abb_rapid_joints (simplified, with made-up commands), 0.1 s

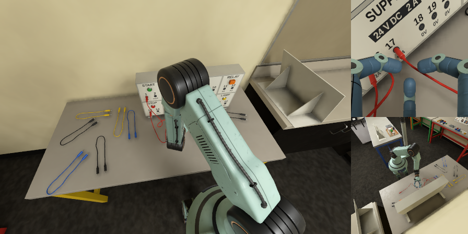R joints -26 53 128 -131 71 -30, 512 66 92, 84 -36 -40, -52 -36 -77, 25, tips 0 -20 133, 18 10 133, -17 10 132. Torso joints 320. Base. Head -9 54. Camera 40 199 762, 58 -9 -81, -15 -99 0
MoveAbsJ [-26.1,53.3,127.6,-131.5,70.8,-30.0], v10, fine, tool0;
g_MoveTo 24.7;
Set_thumb [0.0,-20.3,132.7];
Set_index [17.9,10.5,132.5];
Set_middle [-17.2,10.1,132.3];
Set_torso [319.9];
Set_base [0.0,0.0,0.0];
Set_head [-8.7,54.4];

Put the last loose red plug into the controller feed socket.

MoveAbsJ [-27.9,48.8,130.3,-118.2,66.3,-23.2], v600, fine, tool0;
g_MoveTo 24.9;
Set_thumb [0.0,-20.5,133.3];
Set_index [17.9,10.6,132.7];
Set_middle [-17.9,10.0,132.4];
Set_base [0.1,0.0,0.0];
Set_head [-8.5,54.3];
